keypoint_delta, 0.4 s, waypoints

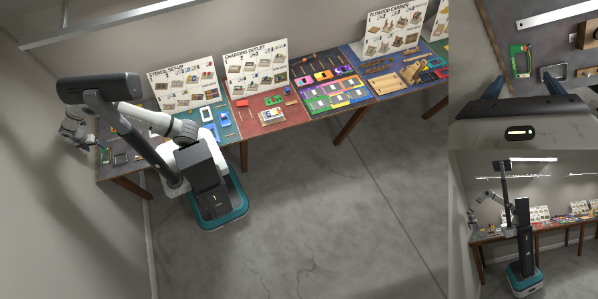R -881 1115 581, 1 100 0, 99 -1 13, 86. Base. Camera 1226, -8 90 43, 100 9 0

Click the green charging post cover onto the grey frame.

R497606501498500500498501500 B500500500
